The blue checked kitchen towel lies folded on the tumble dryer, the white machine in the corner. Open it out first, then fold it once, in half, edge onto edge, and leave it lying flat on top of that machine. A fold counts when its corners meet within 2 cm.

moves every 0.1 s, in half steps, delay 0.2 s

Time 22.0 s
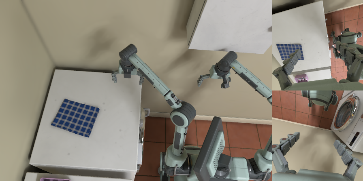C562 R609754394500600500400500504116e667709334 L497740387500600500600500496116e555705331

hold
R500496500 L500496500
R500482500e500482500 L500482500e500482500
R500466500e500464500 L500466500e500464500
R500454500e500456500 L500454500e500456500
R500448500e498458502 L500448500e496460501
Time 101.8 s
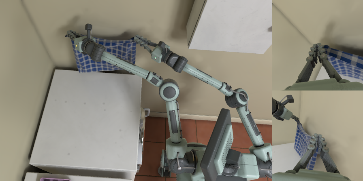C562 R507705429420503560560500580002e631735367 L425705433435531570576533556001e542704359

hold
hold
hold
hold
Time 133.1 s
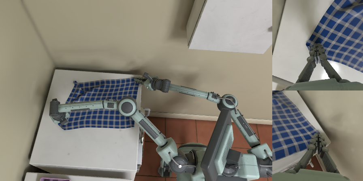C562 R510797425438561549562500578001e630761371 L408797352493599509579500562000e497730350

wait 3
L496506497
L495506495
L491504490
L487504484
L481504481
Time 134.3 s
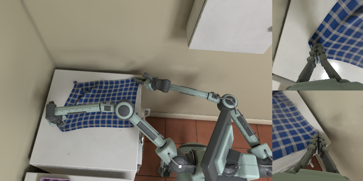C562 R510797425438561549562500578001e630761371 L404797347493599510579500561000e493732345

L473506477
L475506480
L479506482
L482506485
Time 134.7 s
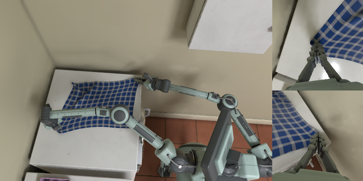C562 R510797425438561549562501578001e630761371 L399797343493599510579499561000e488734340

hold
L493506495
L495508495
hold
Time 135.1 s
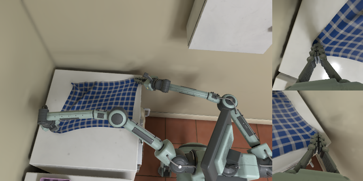C562 R510797425438561549562501578001e630761371 L397797342493599510579499561000e487735338

L497506495
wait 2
L495500495
L493492495
L495482503
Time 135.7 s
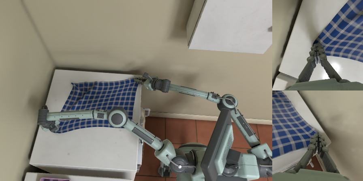C562 R510797425438561549562501578001e630761371 L397797341493599509579500562000e486735338

L499466516
L501458529
L504462539
L504476537
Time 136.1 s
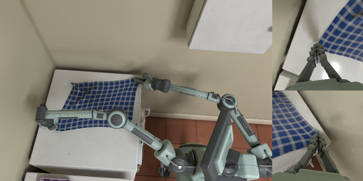C562 R510797425438561549562501578001e630761371 L396792343493599509579500562000e486734336

hold
L499500504
hold
hold
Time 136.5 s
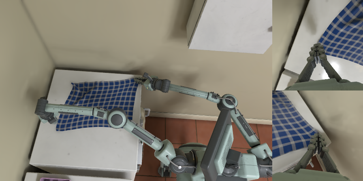C562 R510797425438561549562500578001e630760371 L397787349493599509579500562000e486734336

L505494531505496505526
L510486562509492508500
L516476588511490510500
R500508502 L516476596514488513500
L519476603516486513500
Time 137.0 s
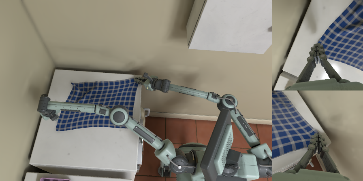C562 R510797425438561549562501578001e630761371 L399785358488598513576500565005e491731343

L521482605514486514500
L523494603513484516500
L529506602515482517500
L532512601515480517500
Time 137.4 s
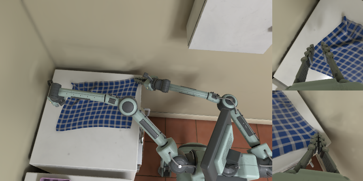C562 R510797425438561549562500578001e630761371 L402780377478595521570500571026e500729351

L530516596513482516500
L526524586512486514500
L521530570509490510500
L514534551
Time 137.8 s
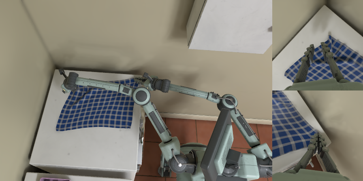C562 R510797425438561549562501578001e630761371 L410783402461588528558500581026e518732367

L508532538
L503520519500500500500
hold
hold
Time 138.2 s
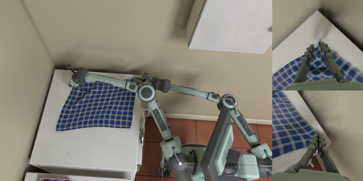C562 R510797425438561549562501578001e630761371 L412789411457586529555500583026e520736370

hold
L500502502
hold
L498512502
L498530502
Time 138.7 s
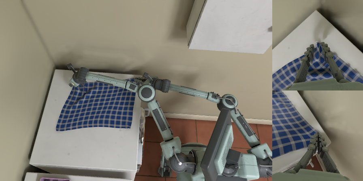C562 R510797425438561549562501578001e630761371 L413789412457586529555500583026e521737370

L498540502
L500538502
L500530500
L500520500
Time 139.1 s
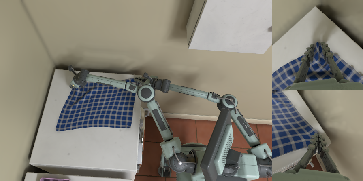C562 R510797425438561549562501578001e630761371 L412795412457586529555500583026e520739371

L498518500498500498510
L492514497
L488510496498500498521
L483510495
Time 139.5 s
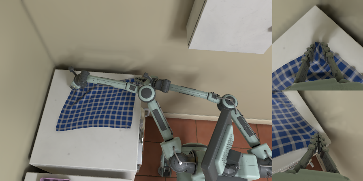C562 R510797425437561549562501578001e630761371 L412796412457585529556500583026e520740371

L480508497498500500530
L480508501
L481508507498500500530
L480508511
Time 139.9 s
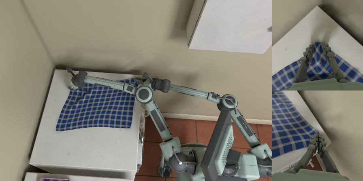C562 R510797425438561549562501578001e630761371 L409796412457586529556500583042e516741370

L480506511500500500500
L484506513
L488506512
L493506507
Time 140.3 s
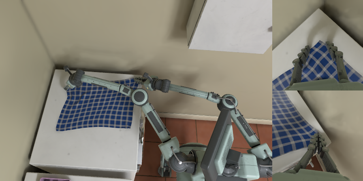C562 R510797425438561549562501578001e630761371 L405797414457586529556500583061e511744367

hold
L498508502
L498502502
L498492502
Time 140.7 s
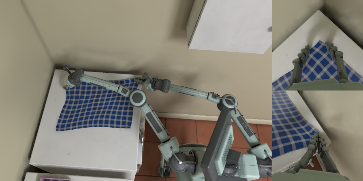C562 R510797425438561549562501578001e630761371 L405797414457586529556500583061e510744367

L498480502
L500466502
L500468502
hold
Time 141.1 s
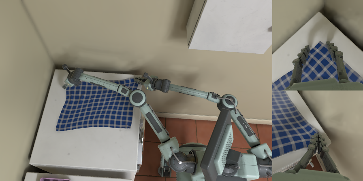C562 R510797425438561549562501578001e630761371 L404792415457586529556500583061e510743366

hold
hold
R500508502500500498527 L499500504502508502467
R502510502 L499498506503518505500
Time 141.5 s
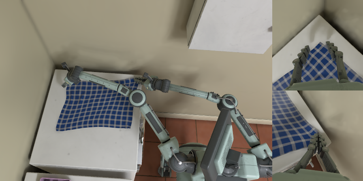C562 R510797425438561549562501578001e630761371 L404790415457586529556500583061e510742365

R503510505 L499496506505526505500
R507510509 L497496508507530507500
R510510512 L497496506507532507500
R510510512 L499498508507534507500
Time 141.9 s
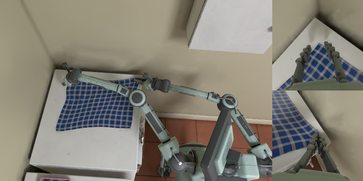C562 R510797425438560549562500578007e630761371 L404789415459583538567499574043e510740365

R507512509 L497500508509532508500
R505510507 L497502506511530506500
R503502505 L497506506511532506500
R501492504498500498500 L495512505513532506500
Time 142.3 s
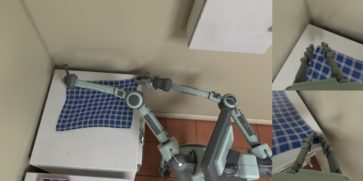C562 R512797427437560549562500578028e632761372 L404789417467577554585500553028e505735360

R500478502499494496500 L497512506513530504500
R496466497501488496500 L499508504513528504500
R495474493500486498500 L498506502513526504500
R495488495500488500500 L498506502512522504500
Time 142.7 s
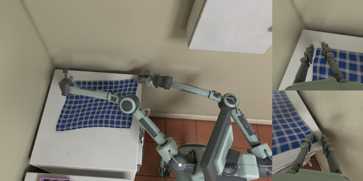C562 R512794427437562547560500580028e631760372 L403791418477571566594499534028e500736355

R496498497500492500500 L498508502508518503500
R498500500 L500506502506514503500
hold
L500500500502502500500
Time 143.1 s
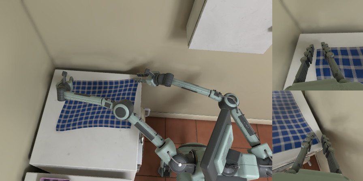C562 R511791426434562542553499585028e631759372 L403792419486565575598500518028e492741348

hold
hold
R498504498 L502504500
R493518491 L509514497
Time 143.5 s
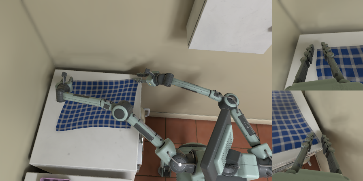C562 R511791426434562542553500585028e631759372 L403792418487564575599500517028e491741348

R486532486 L515526494
R489534490 L511528496
R494528497 L504522499
R496516501 L500512500
